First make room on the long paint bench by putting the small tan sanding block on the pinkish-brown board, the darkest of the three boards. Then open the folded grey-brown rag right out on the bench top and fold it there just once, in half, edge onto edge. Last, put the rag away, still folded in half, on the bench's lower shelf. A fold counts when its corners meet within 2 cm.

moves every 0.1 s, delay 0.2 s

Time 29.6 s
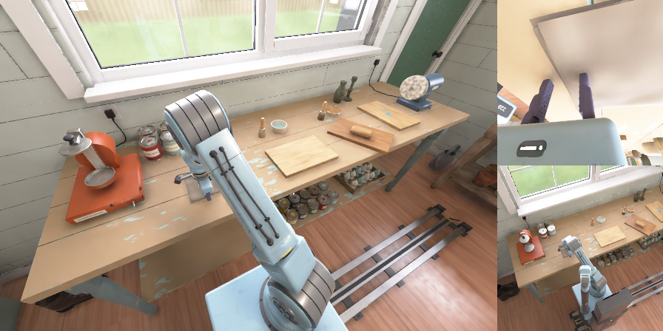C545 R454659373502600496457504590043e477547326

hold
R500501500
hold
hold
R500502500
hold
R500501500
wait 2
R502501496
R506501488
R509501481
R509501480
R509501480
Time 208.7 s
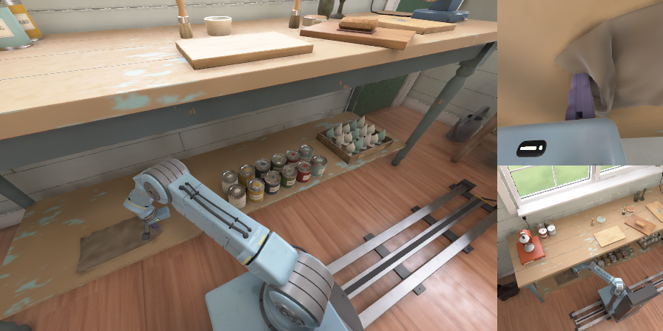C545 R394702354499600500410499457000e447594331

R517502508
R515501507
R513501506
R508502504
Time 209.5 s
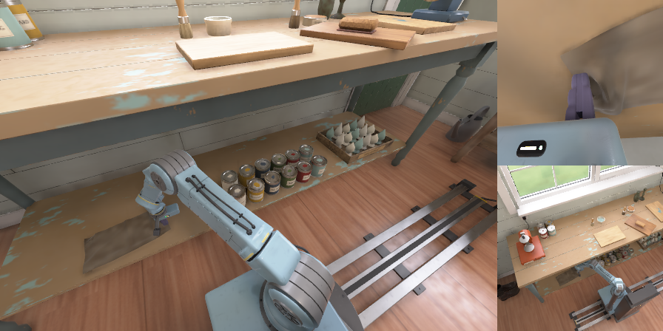C545 R403702359499600500410499457000e451590336

R487481504
R479484507500500499500
R475485508
R475486509
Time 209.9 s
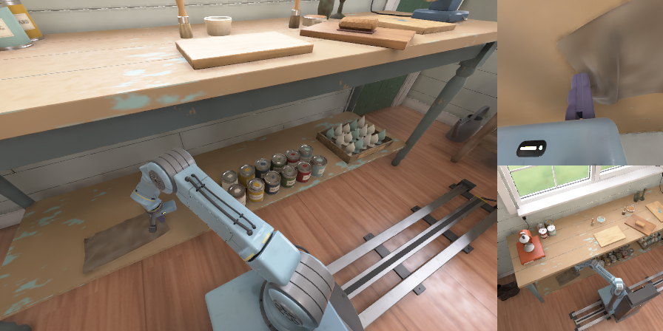C545 R399695360500600500409500458000e452587335

R481489507
R487492504
R493496502
hold
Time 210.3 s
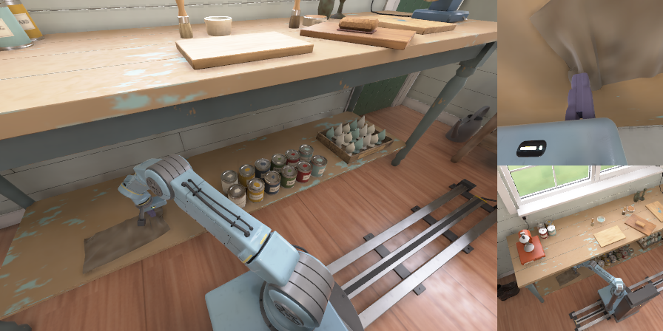C545 R390690363501600500409501458000e449592333

hold
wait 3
R501500501
hold
hold
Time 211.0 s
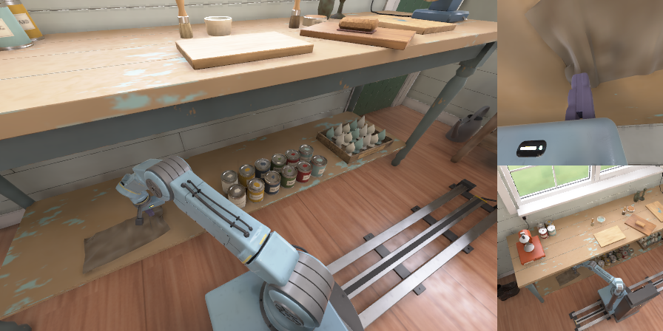C545 R389689363501600500409501458000e448593333

hold
R501501504502496501500
R503501510503492502500
R504501515503488503500
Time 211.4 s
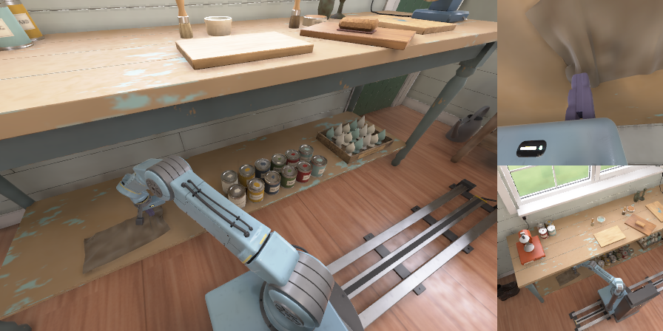C545 R389689364500600501410501455000e449592333

R505501517504486504500
R506501519505485504500
R506501520505484504500
R506503520505484504500
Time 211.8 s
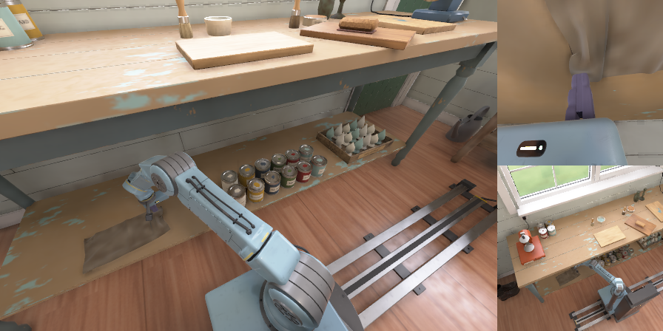C545 R391690370495600506419500441000e451591336

R506503519506484505500
R506504518505484507500
R505505518505485508500
R505507518505486509500
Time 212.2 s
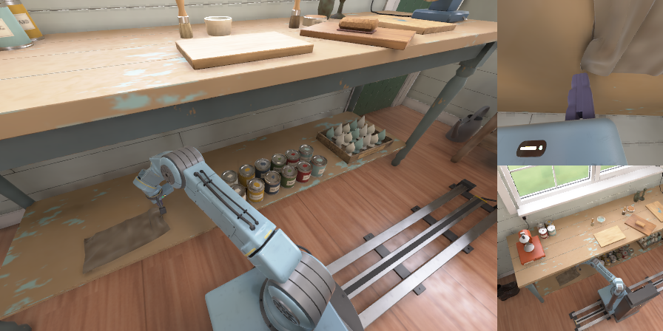C545 R394691379487598512436500423000e456591341

R505507518505486510500
R505508518504486510500
R505508517504486509500
R505507516504488509500
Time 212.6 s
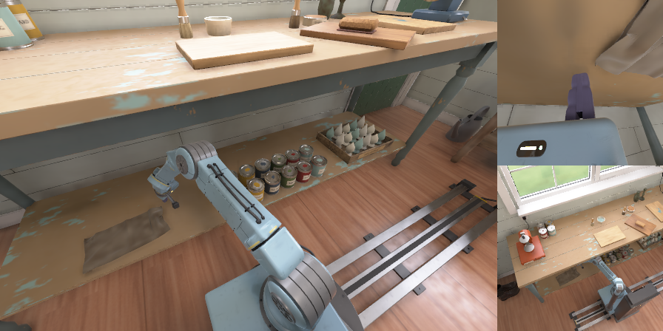C545 R396694387471595514454499411000e463591349

R504505513504490508500
R503505509503492506500
R502503506502494504500
R501501504
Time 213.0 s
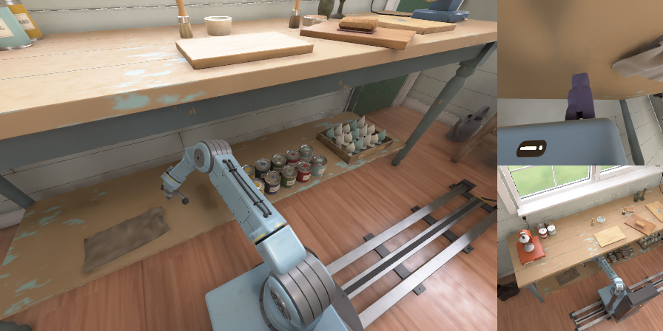C545 R398697393458590513471500404000e473596358

hold
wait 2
R499500499
R497500498 B500498500
R495500497 B500495500
